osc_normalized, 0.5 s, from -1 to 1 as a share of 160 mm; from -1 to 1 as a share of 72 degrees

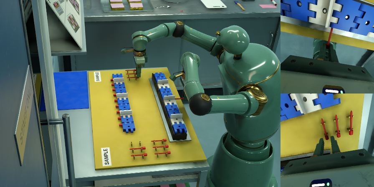R 647 -168 50, 0 0 -100, 11 -99 0, 23. L 421 81 61, 1 -1 -100, 10 -99 1, 10. Base. Camera 754 1572 1083, -6 -83 -56, -100 5 4

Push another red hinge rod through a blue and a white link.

[0.001, 0.002, -0.071, 0.000, 0.000, 0.000, 0.58, 0.074, 0.007, -0.001, 0.000, 0.000, 0.000, 1.00, 0.000, 0.000, 0.000]
